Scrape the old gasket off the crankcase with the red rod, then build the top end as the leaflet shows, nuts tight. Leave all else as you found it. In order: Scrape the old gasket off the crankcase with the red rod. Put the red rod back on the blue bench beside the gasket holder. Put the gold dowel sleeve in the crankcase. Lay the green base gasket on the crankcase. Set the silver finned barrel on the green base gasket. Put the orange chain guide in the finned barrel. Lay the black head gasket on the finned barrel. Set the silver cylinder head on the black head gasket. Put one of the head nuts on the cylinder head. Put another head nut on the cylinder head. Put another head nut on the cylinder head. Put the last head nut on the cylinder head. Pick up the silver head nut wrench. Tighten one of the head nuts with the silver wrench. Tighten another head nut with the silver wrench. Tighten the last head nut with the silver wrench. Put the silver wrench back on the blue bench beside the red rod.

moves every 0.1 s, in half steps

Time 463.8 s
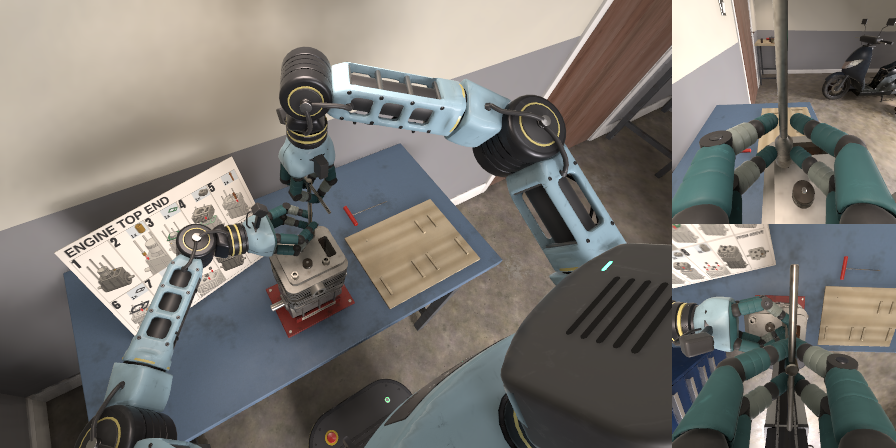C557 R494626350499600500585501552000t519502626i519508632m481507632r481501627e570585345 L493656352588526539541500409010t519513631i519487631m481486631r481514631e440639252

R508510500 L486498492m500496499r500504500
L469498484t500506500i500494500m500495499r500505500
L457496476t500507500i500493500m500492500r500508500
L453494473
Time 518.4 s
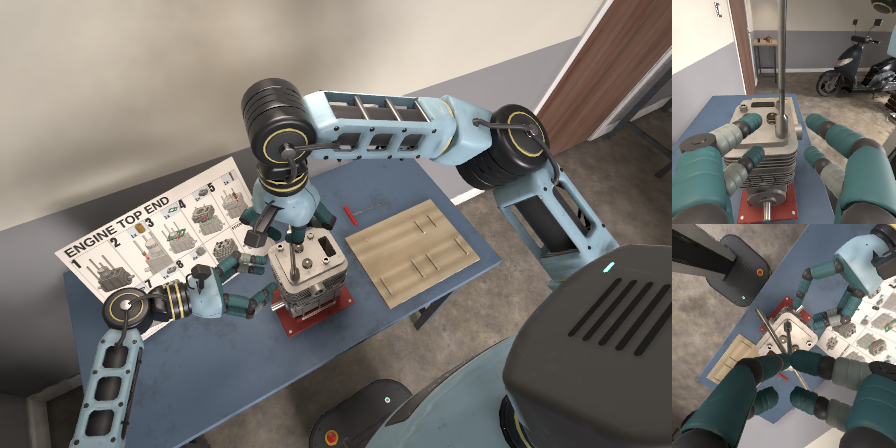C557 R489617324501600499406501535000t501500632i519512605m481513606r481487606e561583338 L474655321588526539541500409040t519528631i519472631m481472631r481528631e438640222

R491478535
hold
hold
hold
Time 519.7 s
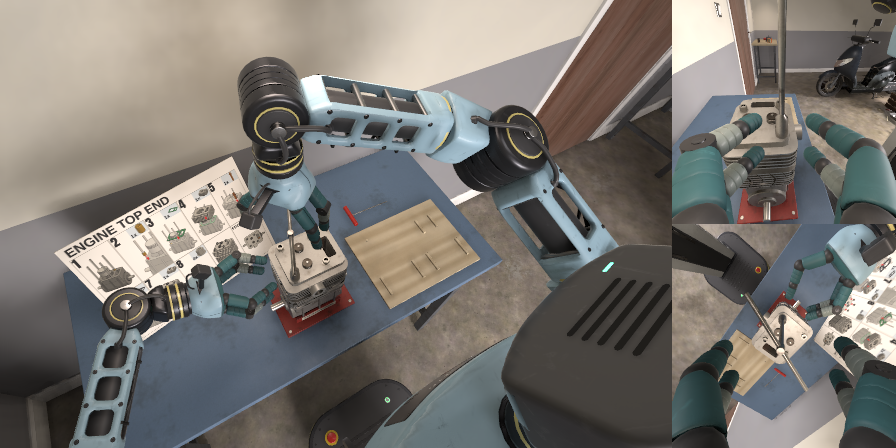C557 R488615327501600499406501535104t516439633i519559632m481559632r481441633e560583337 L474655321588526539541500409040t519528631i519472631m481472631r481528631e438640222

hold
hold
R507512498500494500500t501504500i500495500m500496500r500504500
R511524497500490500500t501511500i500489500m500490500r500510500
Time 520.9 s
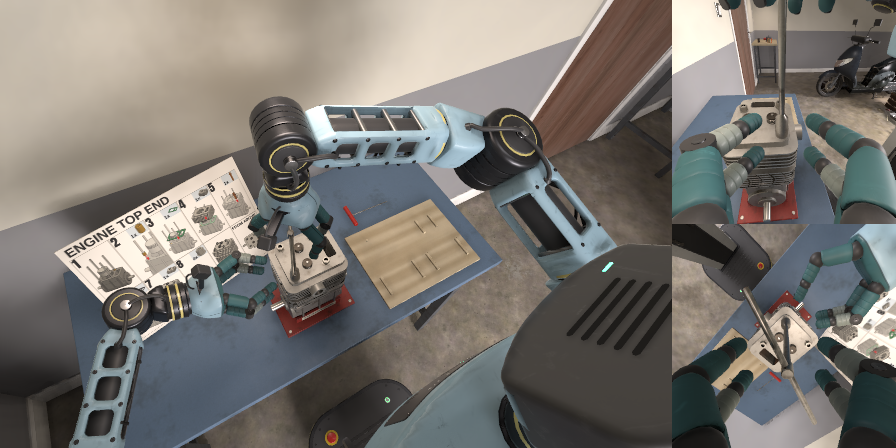C557 R489627327501600500404501527063t519459632i519538632m481539632r481461632e563588342 L474655321588526539541500409040t519528631i519472631m481472631r481528631e438640222

hold
hold
R502498499500542500500
R502498499500584500500e503486495
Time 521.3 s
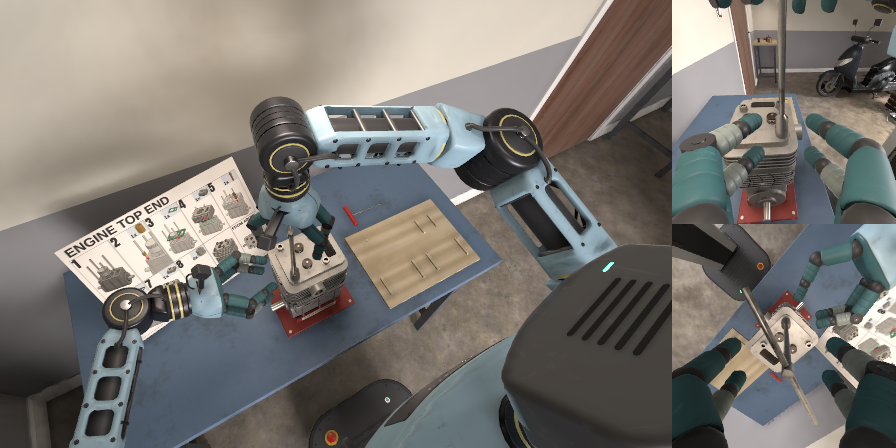C557 R489627327501600499405501531079t519452631i519548631m481547631r481452631e563588342 L474655321588526539541500409040t519528631i519472631m481472631r481528631e438640222

R504500499500616500500
R505500497499626502500
R507500498502628501500
R505500497502630501500
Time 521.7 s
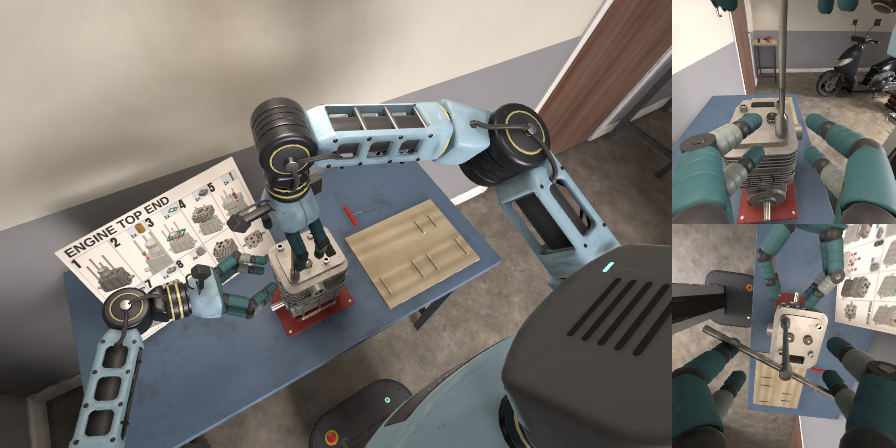C557 R489627326500600499446501584080t519452631i519548631m481548631r481452631e564585341 L474655321588526539541500409040t519528631i519472631m481472631r481528631e438640222

R504498499500630500500
R502498499499630502500
R504498499499630502500e504478491
R507496498500632500500
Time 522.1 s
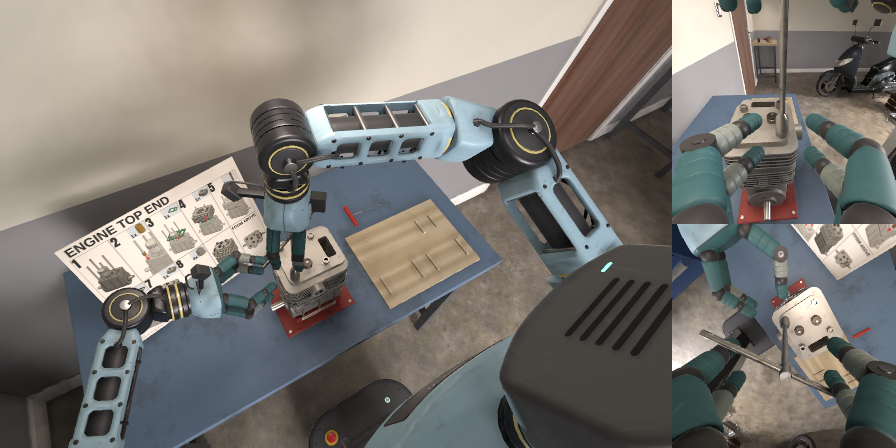C557 R489627326500600499516501599081t518451631i519548631m481549631r481452631e564583340 L474655321588526539541500409040t519528631i519472631m481472631r481528631e438640222

R507496498500632500500
R507496498500632500500m500498500
R507496498502634501500
R509496498502628501500
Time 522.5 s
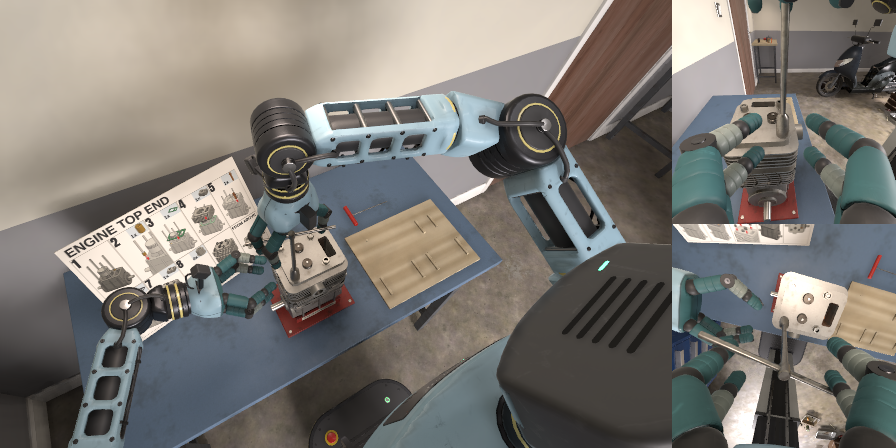C557 R488627327499600499578501562083t518449631i519548631m481550631r481452631e565579339 L474655321588526539541500409040t519528631i519472631m481472631r481528631e438640222

R509496496500594500500t501504501m500497500
R507496496500556500500m500496500
Rt501507501i500494500m500492500r500505500
Rt501513501i500485500m500483501r500515500
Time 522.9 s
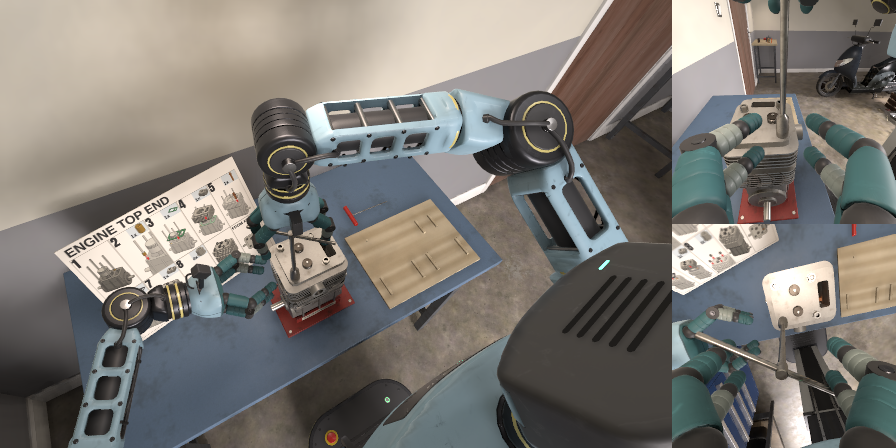C557 R489627327499600500596501529084t518447631i519548631m481551631r481453631e565577338 L474655321588526539541500409040t519528631i519472631m481472631r481528631e438639222

Rt501520500i500474498m500472499r500525498
Rt501522500i500476498m500471499r500524498
R505498497500512500500t501513501i500494500m500482500r500506500
R502498499500520500500t501506500i500507501m500490500r500493501
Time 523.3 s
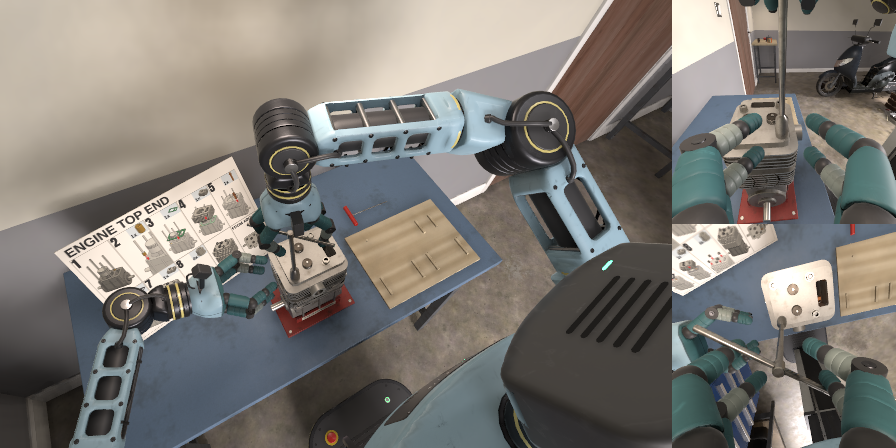C557 R489627327500600500596500529052t517456631i519524630m481544631r481475630e565577338 L475655321588526539541500409040t519528631i519472631m481472631r481528631e438639222

R502498501500526500500t501510499i500504500m500486499r500496500
R502498499500532500500t501510500i500503500m500488499r500497500
R504498499500534500500t501500500i500511500m500496500r500489500
R504498499500534500500i500513501m500498501r500487501
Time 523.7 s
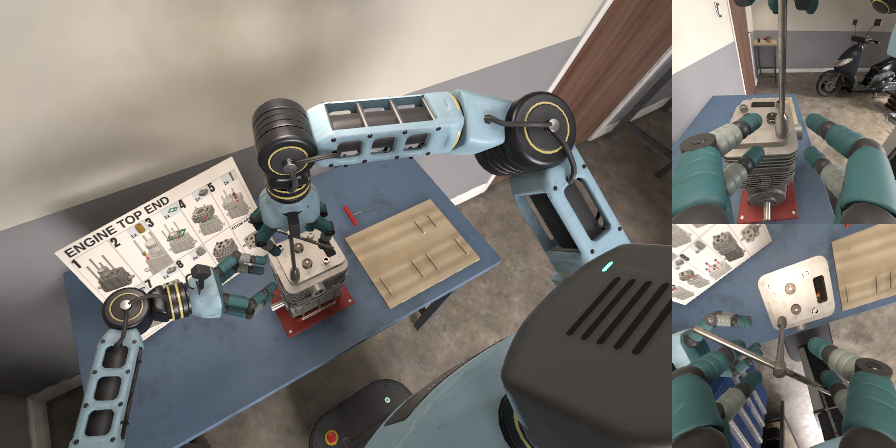C557 R489627327500600500598500518059t517456631i519531631m481546631r481468631e565577337 L474655321588526539541500409040t519528631i519472631m481472631r481528631e438640222

R504498499500534500500t502499501i500513501m500498501r500488501
R504496499500534500500t502500500r500492500
R504498499500536500500i500505500m500496500
R502498499500536500500t502502500m500496500
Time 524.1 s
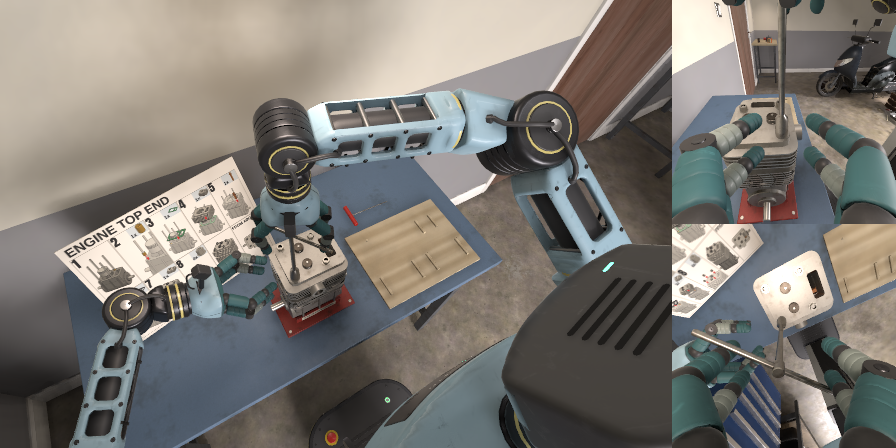C557 R489627327500600500600500505077t516451631i519544632m481550631r481456632e566576337 L474655321588526539541500409040t519528631i519472631m481472631r481528631e438640222

R502498499500536500500
R502498499502536501500r500499500
R502498499500536500500i500501500r500499500e499490489
R502498499500536500500m500496501
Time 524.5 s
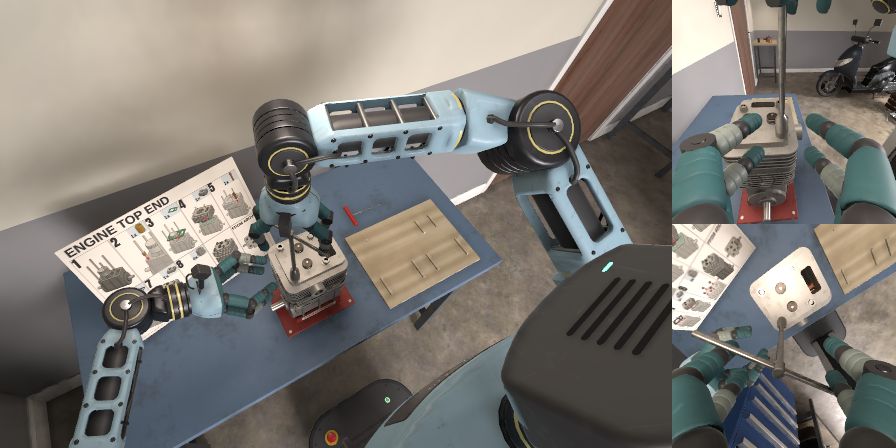C557 R489627327500600500600501491079t516450631i519545631m481551631r481455632e566576337 L474655321588526539541500409040t519528631i519472631m481472631r481528631e438640222

R502498499500536500500r500499500
R502498499500536500500
R502498501500538500500m500493501
R502498501500538500500t502506501i500496500m500490501r500503500
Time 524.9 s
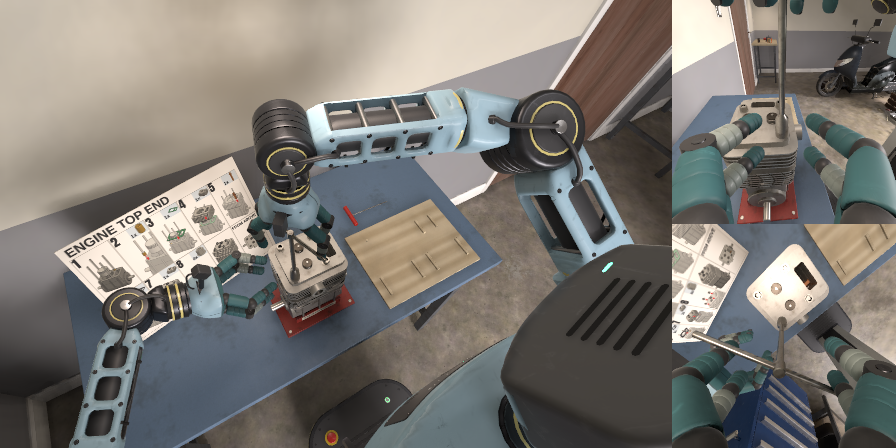C557 R489627326500600500598500480079t516450631i519546632m481553631r481454632e566574336 L474655321588526539541500409040t519528631i519472631m481472631r481528631e438640222

R502498501500538500500t502507501i500494500m500487501r500506500
R504498501500538500500t502508501i500493500m500486501r500507500
R504498501500538500500t502507501i500496500m500487501r500504500
R504498501500538500500t502506501i500501500m500490501r500499500
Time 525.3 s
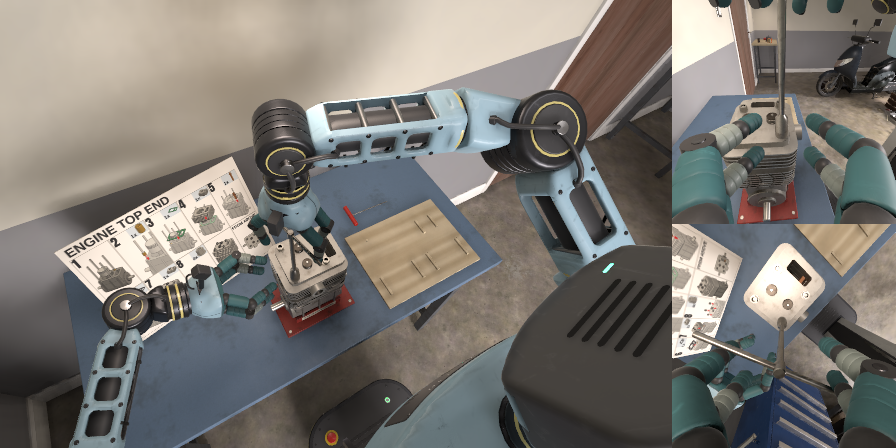C557 R489627327500600500594500465073t516450631i519540632m481552631r481460632e566574335 L474655321588526539541500409040t519528631i519472631m481472631r481528631e438640222

R504498501500536500500t503505501i500503500m500491501r500497500
R504500501500530500500i500504500m500492501r500496500
R504500501500526500500t503504501i500504500
R504500501500524500500m500493501r500497500
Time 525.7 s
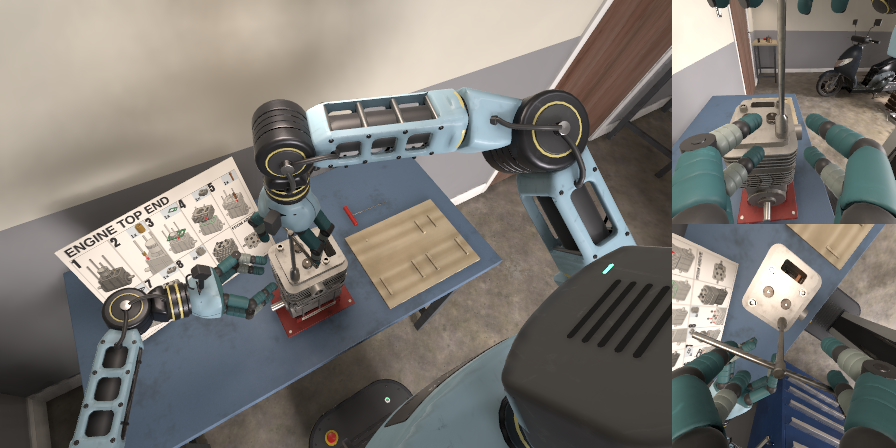C557 R489627327500600501590501456078t516449631i519543632m481552631r481457632e566573335 L474655321588526539541500409040t519528631i519472631m481472631r481528631e438640222

R504500501500524500500t503506500i500499500m500490501r500501500
R504500501500524500500t503510500i500493500m500485501r500506500
R504500501500524500500t503515500i500486499m500477500r500514499
R504498501500524500500t503517500i500484499m500474500r500516499
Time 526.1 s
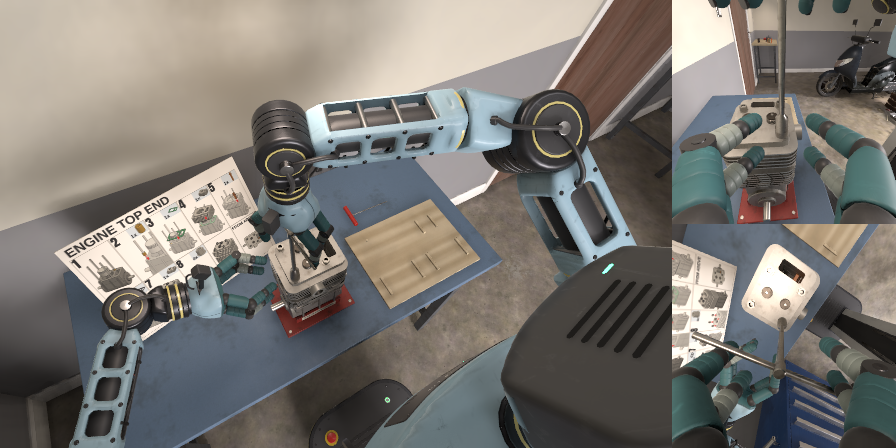C557 R489627327500600501588501452072t516450631i519539632m481552631r481461632e566573334 L474655321588526539541500409040t519528631i519472631m481472631r481528631e438640222

R504498501500524500500t503512501i500493500m500480501r500507500
R504498501500524500500t503509501i500503501m500485501r500498501
R504498499500500500500t503507501i500509501m500488501r500491501
hold
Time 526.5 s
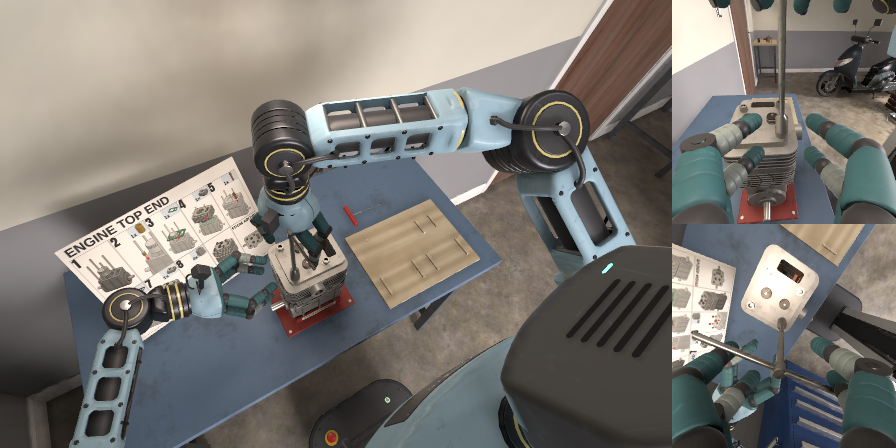C557 R489627327500600501587500452068t516450631i519534632m481551631r481466632e565573334 L474655321588526539541500409040t519528631i519472631m481472631r481528631e438640222

Rr500495500
hold
hold
R504500501499492502500i500501500m500490501r500499500
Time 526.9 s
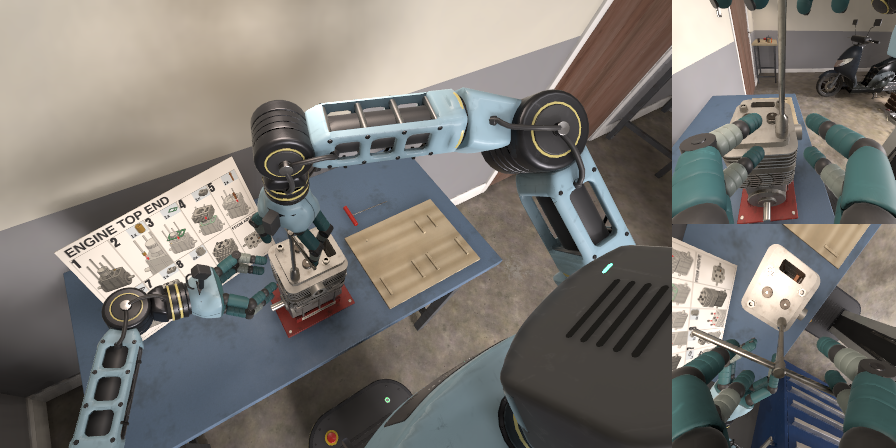C557 R489627326500600501589500454072t517451631i519539632m481550631r481461632e565573335 L474655321588526539541500409040t519528631i519472631m481472631r481528631e438640222

R504500501499472502500t501505501i500503500m500492501r500497500
R504500501499450502500t501504500i500504499m500493500r500496499
R504500499500434500500t501510500i500494499m500489500r500505499
R503498497500422500500t501500500i500504500m500501500r500496500
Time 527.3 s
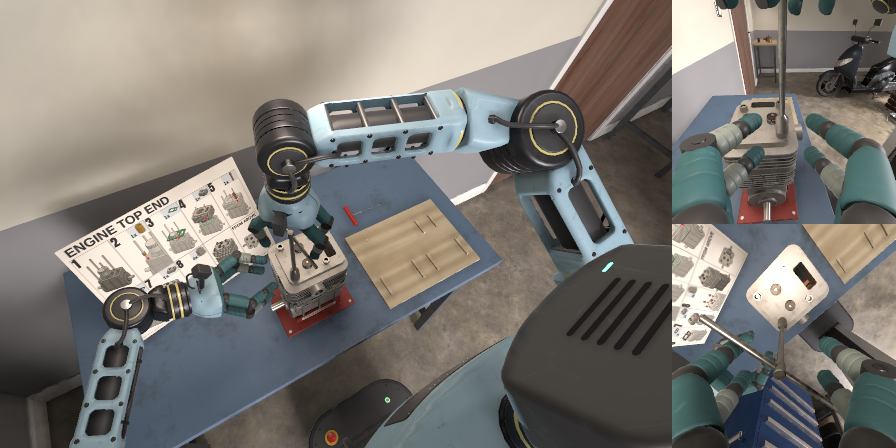C557 R489627327499600500597501477068t518456631i519541631m481542631r481459631e566575336 L475655321588526539541500409040t519528631i519472631m481472631r481528631e438640222

R502496499500418500500t500504500i500499500m500497500r500501500
R502480501499420502500
R503464503499424502500t500505499i500496499m500496499r500504499
R503454503500432500500t500505500m500496500
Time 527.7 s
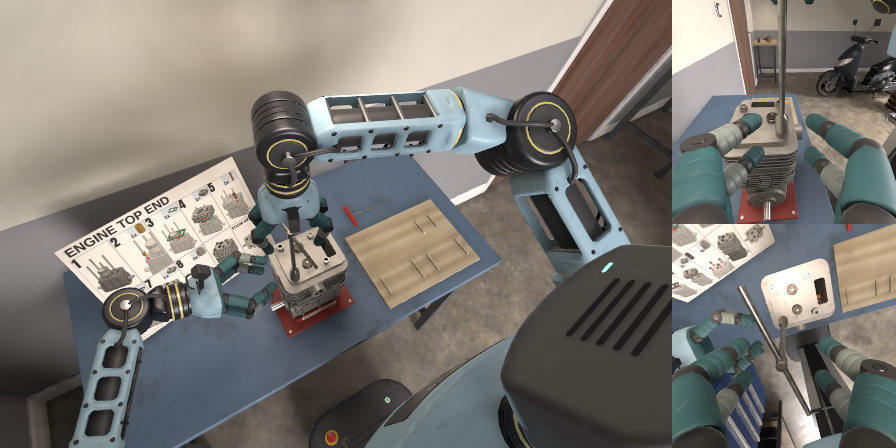C557 R489623327499600500596501528062t519461631i519539631m481539631r481461631e565577337 L474655321588526539541500409040t519528631i519472631m481472631r481528631e438640222

R504456499500442500500t500505500i500496500m500495500r500504500
R502470499500462500500t500505500i500495500m500495500r500505500
R502484499500480500500t500501500i500498500m500498500r500502500
Rt500510498i500484497m500484497r500516497
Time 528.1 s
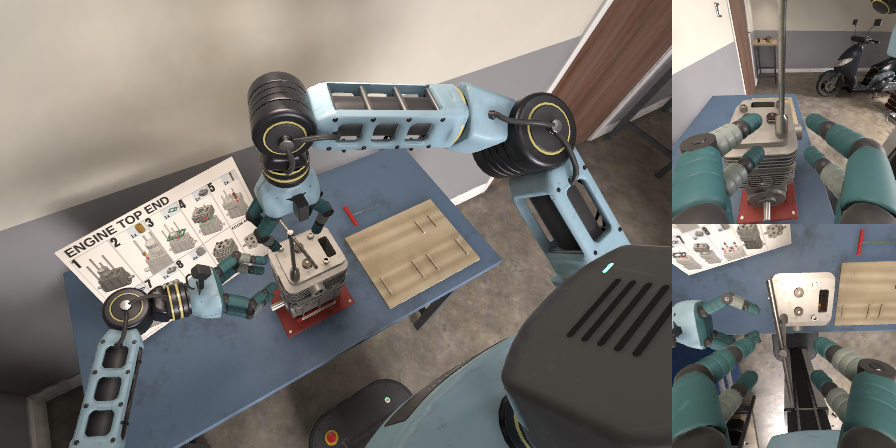C557 R489619327499600500588501547053t519465631i519535631m481535631r481465631e564576336 L474655321588526539541500409040t519528631i519472631m481472631r481528631e438640222

Rt500501500i500498500m500498500r500502500
Rt500511498i500484497m500484497r500516497
Rt500497501i500505501m500505501r500495501
R502510499500496500500t500503500i500496500m500495500r500504500
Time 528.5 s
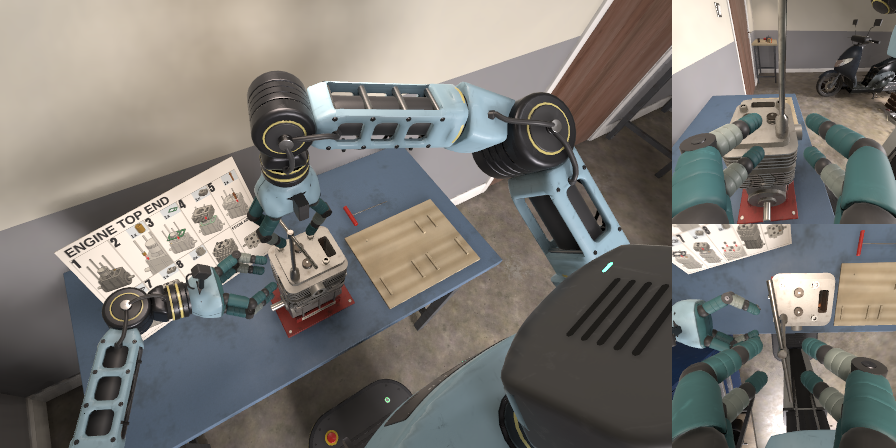C557 R489619327499600500588501548038t519472630i519526630m481526630r481474630e564576336 L474655321588526539541500409040t519528631i519472631m481472631r481528631e438640222

R502526499500488500500t500511498i500483496m500483496r500517496
R501544498500482500500t500504501i500496501m500496501r500504501
R500556500500478500500t500504501i500497501m500497501r500503501
R500550500500480500500t500502500i500497500m500497500r500503500
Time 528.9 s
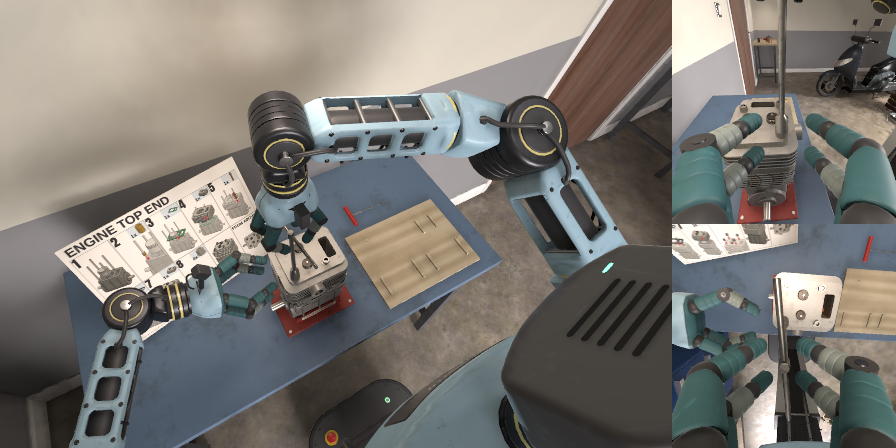C557 R488625327500600499584501555026t519477631i519519630m481519630r481481630e564579338 L474655321588526539541500409040t519528631i519472631m481472631r481528631e438640222

Rt500515495i500480492m500479492r500520492
R504512499499494502500t500504499i500495499m500495499r500505499
Rt500498502i500506502m500506502r500494502
Rt500493503
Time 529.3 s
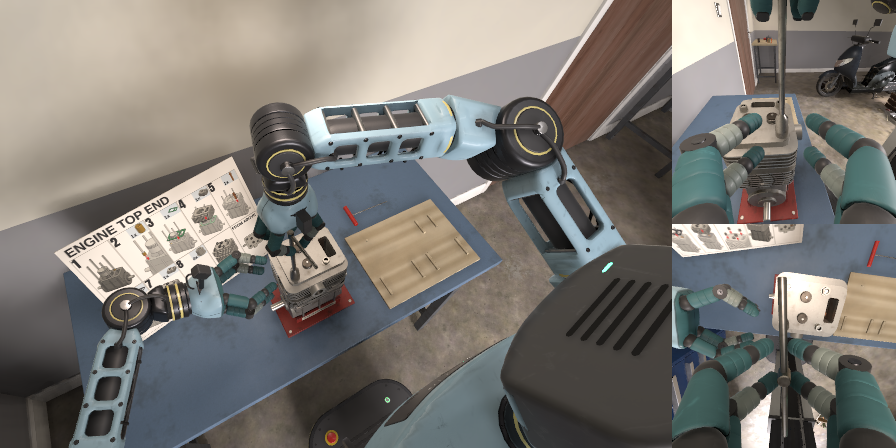C557 R488629327499600499580501560016t519482630i519514629m481514629r481486629e564581339 L474655321588526539541500409040t519528631i519472631m481472631r481528631e438640222

hold
R502500499t500504500i500498501m500497501r500502501
Rm500496500
Rt500505500m500495500
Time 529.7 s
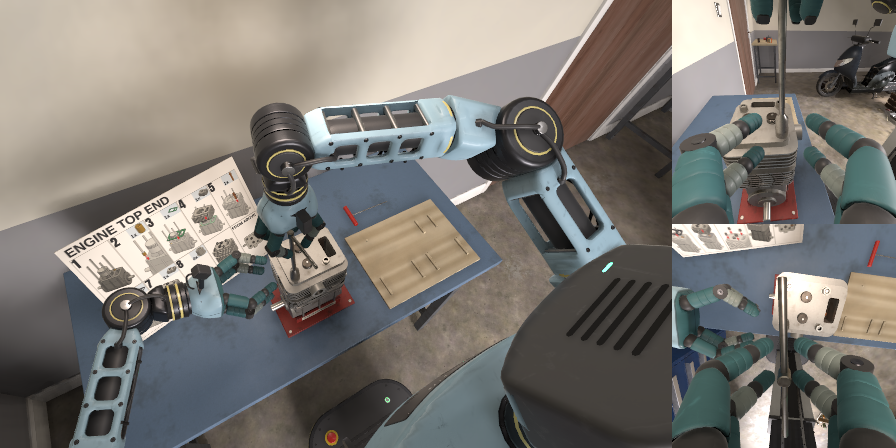C557 R488629327499600499580501560016t519484631i519516631m481516631r481484631e564581339 L474655321588526539541500409040t519528631i519472631m481472631r481528631e438640222

Rt500505500i500495500m500495500r500505500
Rt500505500i500495500m500495500r500505500
Rt500505500i500495500m500495500r500505500
Rt500505500i500495500m500495500r500505500
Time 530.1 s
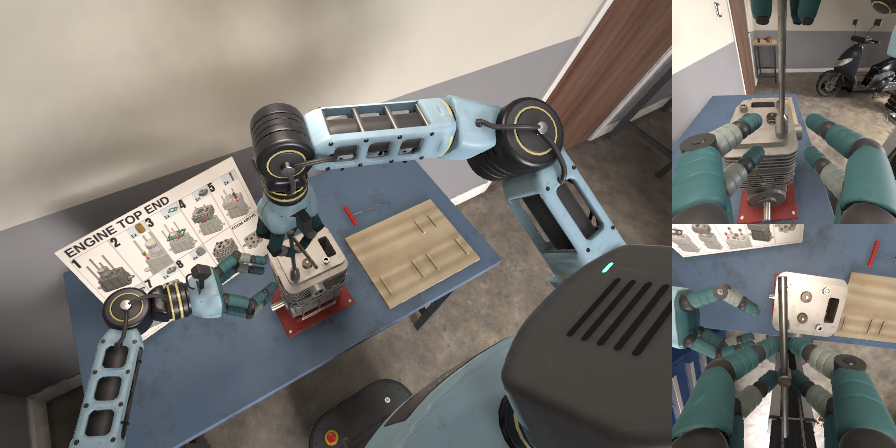C557 R488629327499600499580501560006t519489631i519511631m481511631r481489631e564581339 L474655321588526539541500409040t519528631i519472631m481472631r481528631e438640222

Rt500505500i500495500m500495500r500505500
Rt500505500i500495500m500495500r500505500
Rt500505500i500495500m500495500r500505500
Rt500505498i500492497m500492497r500507497
Rt500518490i500472483m500472483r500527483
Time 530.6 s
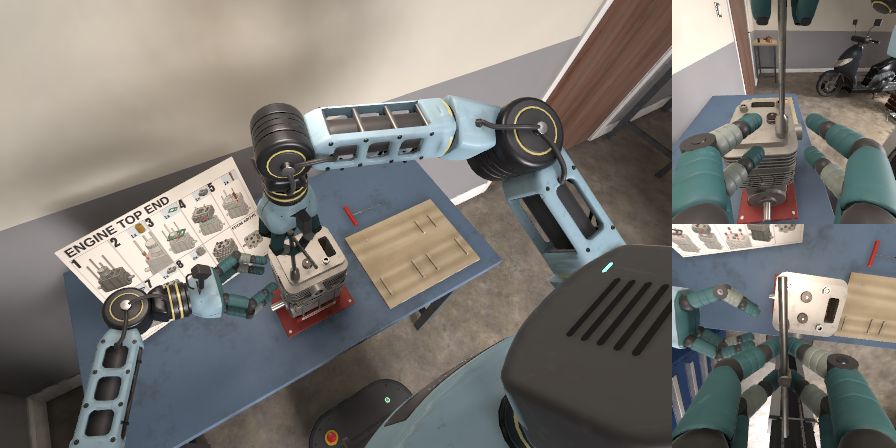C557 R488629327499600499580501560000t519494631i519507631m481506631r481493631e564581339 L474655321588526539541500409040t519528631i519472631m481472631r481528631e438640222

Rt500531477i500456461m500457461r500543461
Rt500537466i500452441m500452441r500548442
hold
Rt500536468r500547443
R504498499t500535469
R504492499
R504484499e498490491
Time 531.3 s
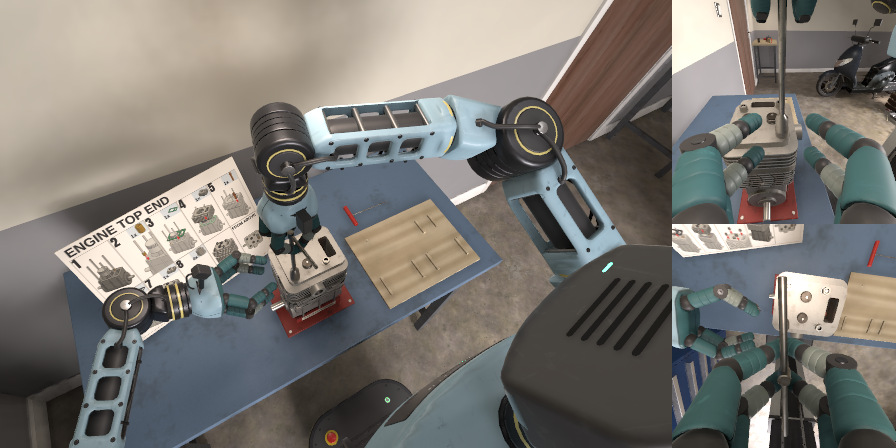C557 R488628327499600499580501560000t519497629i519505631m481504631r481496630e564581339 L474655321588526539541500409040t519528631i519472631m481472631r481528631e438640222

R502478499
R502476499
R502476499
R504470501t500531472
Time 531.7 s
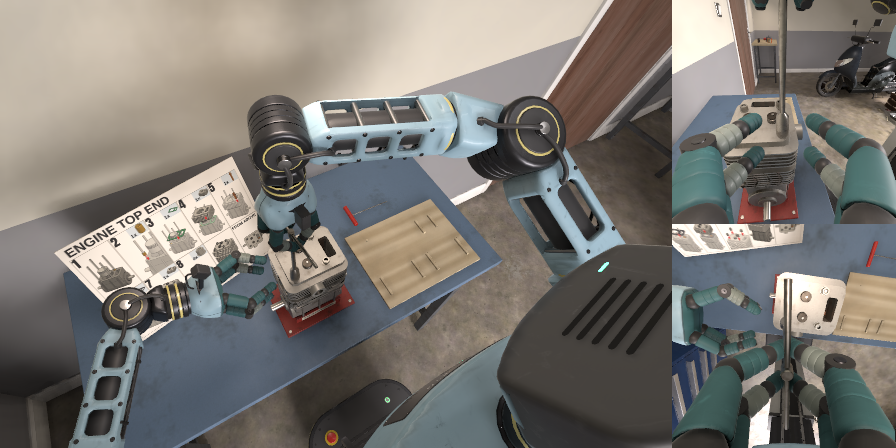C557 R488626327500600499580501560000t519500627i519505631m481504631r481496630e564579338 L474655321588526539541500409040t519528631i519472631m481472631r481528631e438640222

R507456498i500453441
R507448496
R507444498t500531473
R504452501m500451438r500540450
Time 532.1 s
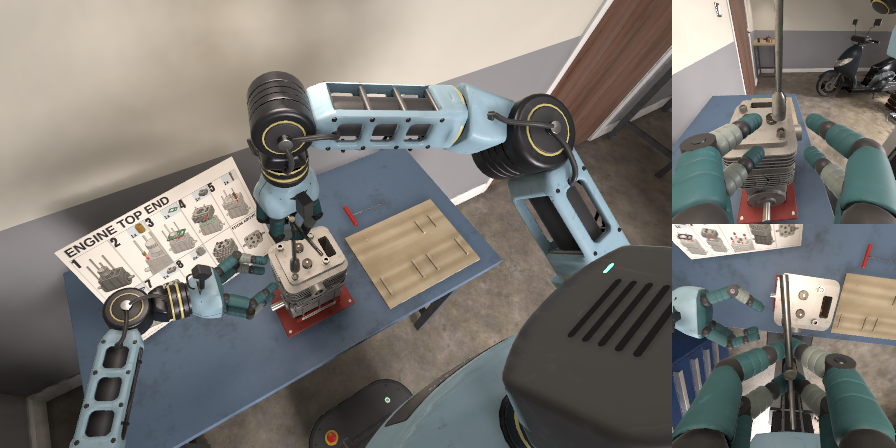C557 R488618327499600499580501560000t519501627i519506632m481508633r481502626e564577336 L475655321588526539541500409040t519528631i519472631m481472631r481528631e438640222

R503464503m500449437r500540452
Ri500452440
R504492499
hold
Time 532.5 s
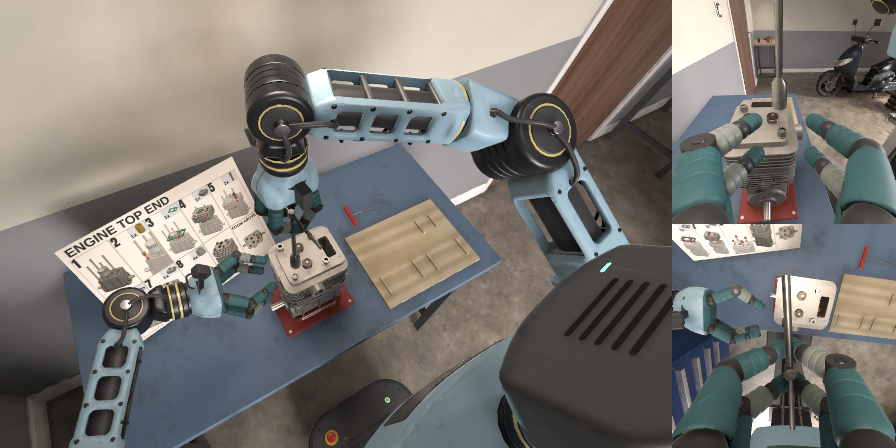C557 R488615327499600499580501560000t519501627i519506632m481508633r481502626e564575335 L474655321588526539541500409040t519528631i519472631m481472631r481528631e438640222

hold
Ri500451439
R501494502 L501498511t500496500i500505500m500504500r500496500
R499484510500502500500 L500496533
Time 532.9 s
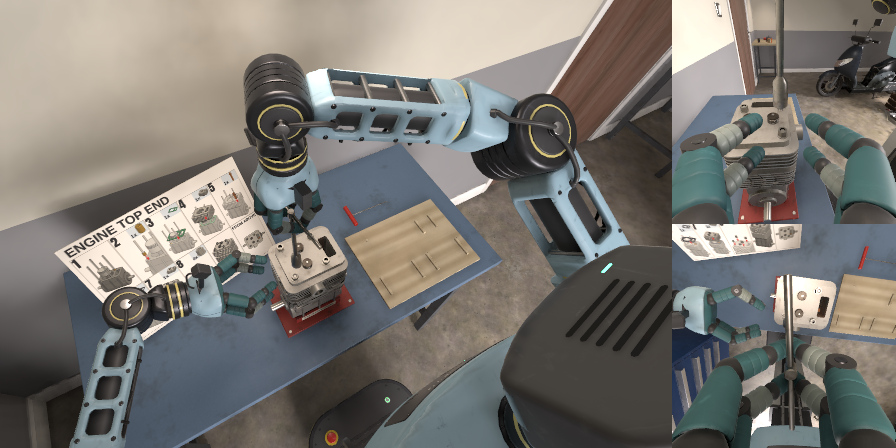C557 R488614327499600499580501560000t519501627i519507632m481508633r481502626e563575334 L474655322588526539541500409036t519526631i519473631m481473631r481527631e438640223

R497482520500506500500 L499494553t500495500i500505500m500505500r500496500
R494486531500510500500 L499494568t500495500i500505500m500505500r500496500
R494494540502512501500 L500496572t500495500i500505500m500510500r500489500
R491498543502512501500 L501496575502500501500t500495500i500505500m500505500
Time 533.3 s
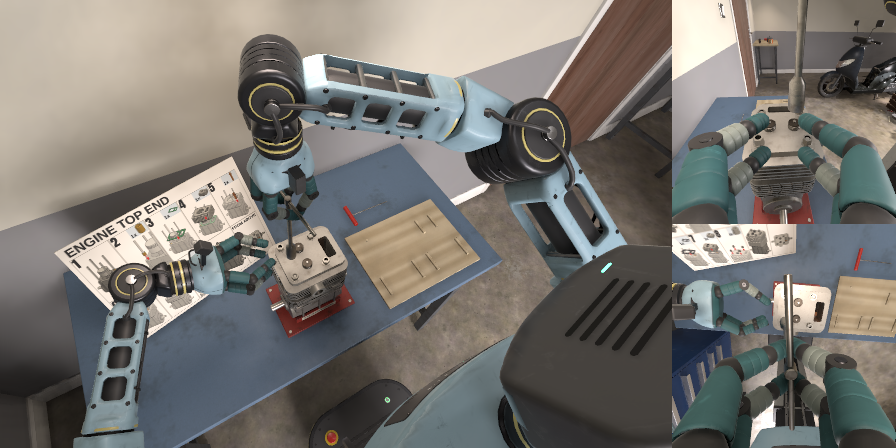C557 R486612333499600499583501555000t519501627i519507632m481508633r481502626e561576333 L473654333589525539540500408025t519520631i519479631m481481631r481520631e439644233

R491498543502512501500 L506498564t500495500i500505500m500505500r500496500
R491498541500512500500 L512502549t500495500i500505500m500504500r500496500
R492496539500514500500 L519506532t500496500i500505500m500504500
R492496539502514501500 L522508518t500493498i500512496m500512496r500487496
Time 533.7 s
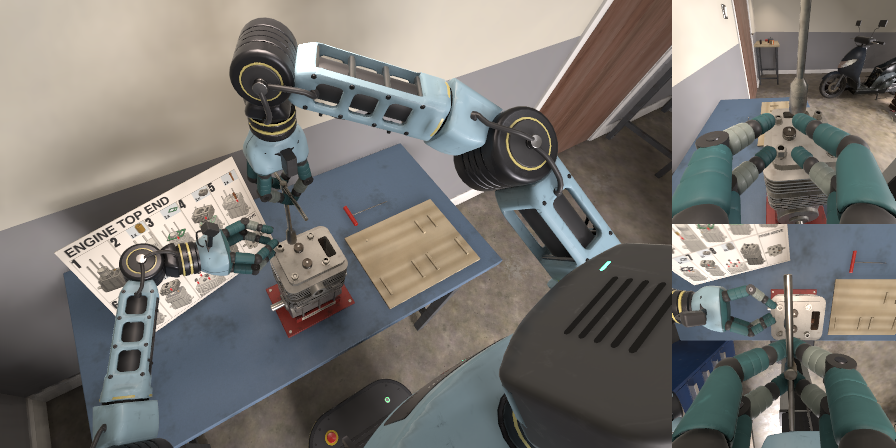C557 R484612340500600499587501549000t519501627i519507632m481508633r481502626e558578331 L475655341589525539540501408014t519515631i519485631m481485631r481515631e441645243

R494496531502510501500 L520508509t500498500i500502500m500502500r500498500
R497498520502506501500 Lt500491496i500514494m500514494r500487494
Lt500502501i500497502m500496502r500504502
hold
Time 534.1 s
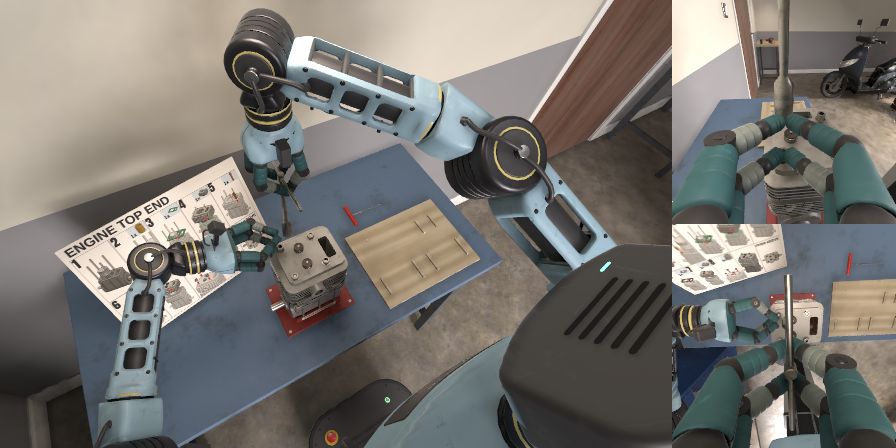C557 R483612344500600500589500546000t519501627i519507632m481508633r481502626e555580329 L476656342589525539540501408001t519510629i519492629m481492629r481508629e442646244

L504498499i500493503
hold
hold
hold
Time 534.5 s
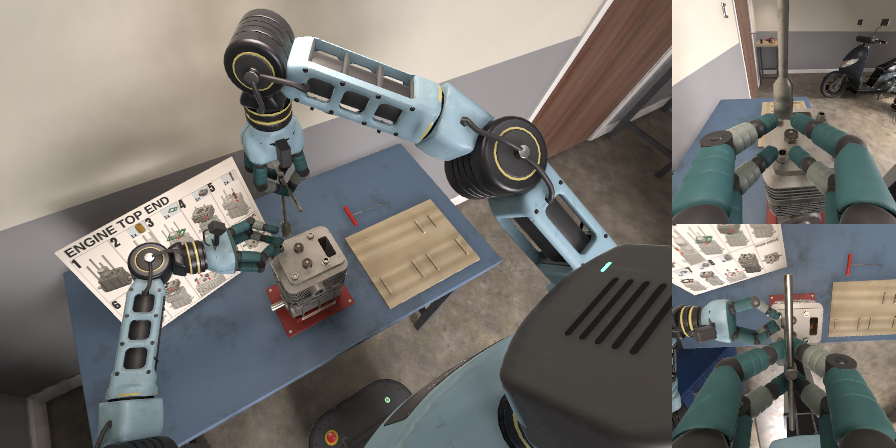C557 R483612344500600500589500546000t519501627i519507632m481508633r481502626e555580329 L477656342589525539540501408010t519513631i519487631m481487631r481513631e442646244

hold
hold
hold
hold
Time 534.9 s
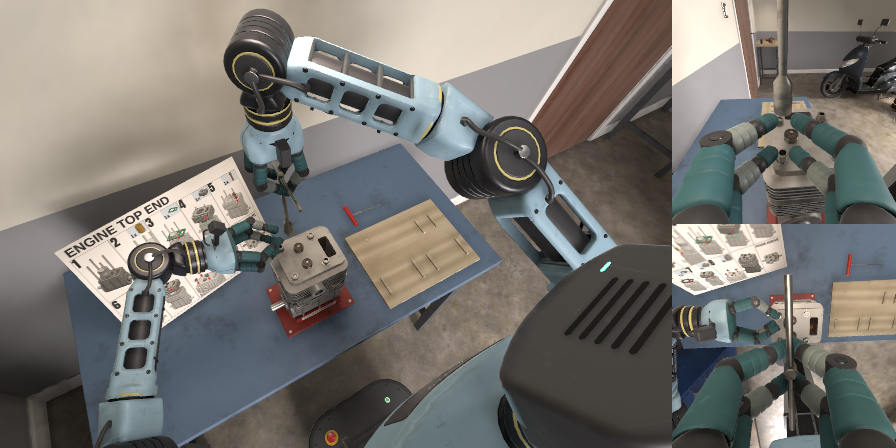C557 R483612344500600500589500546000t519501627i519507632m481508633r481502626e555579329 L477656342589525539540501408011t519513631i519487631m481487631r481513631e442646244

R503510495
R502522492 L502498501
R498530491
R498530491500498500500
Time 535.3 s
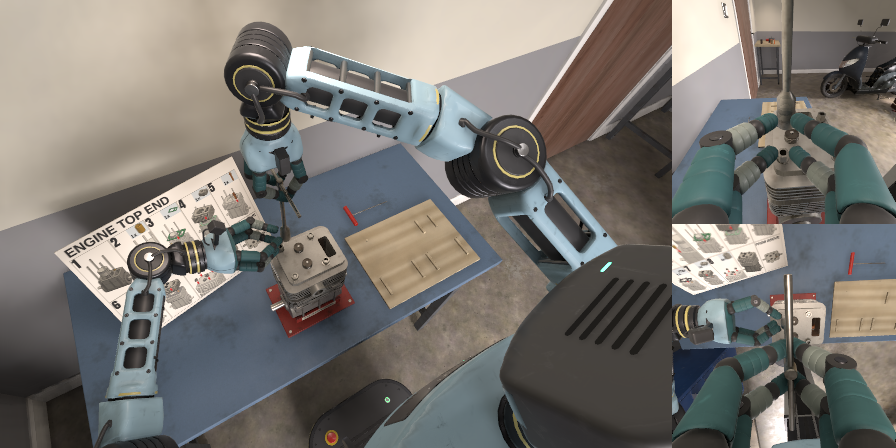C557 R482616343500600500589500546000t519501627i519507632m481508633r481502626e555580330 L476656342589525539540501408011t519513631i519487631m481487631r481513631e442646244

R494530492
R492530492
R490528491
R490522491
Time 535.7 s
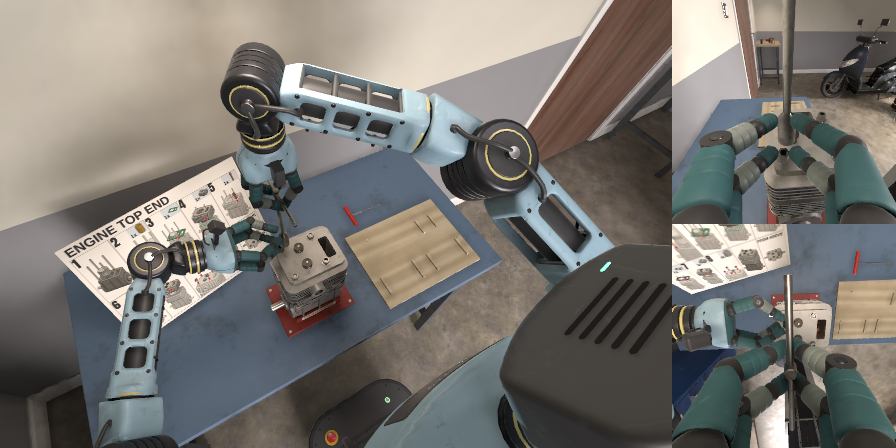C557 R480621342500600500589500546000t519501627i519507632m481508633r481502626e554582331 L476656342589525539540501408011t519513631i519487631m481487631r481513631e442646244

R488516491
R487510493
R489508493
R493508494
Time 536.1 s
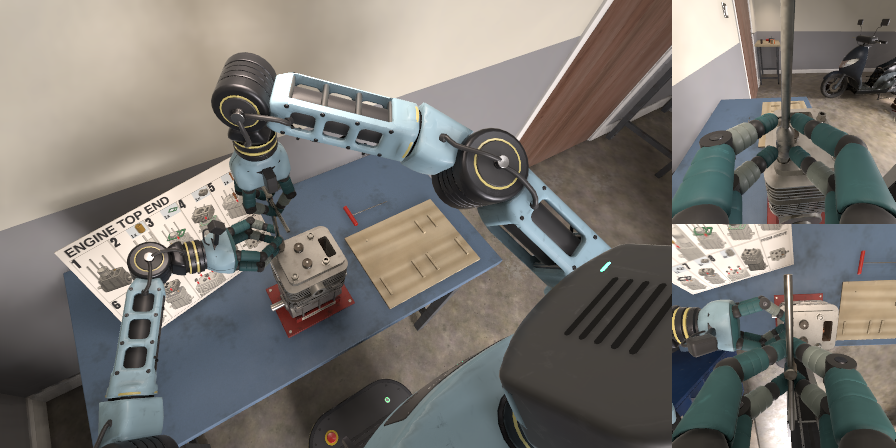C557 R477623340500600500589500546000t519501627i519507632m481508633r481502626e552584328 L476656342589525539540501408011t519513631i519487631m481487631r481513631e442646244

R499508496501500502500
R503510497
R505510497
hold
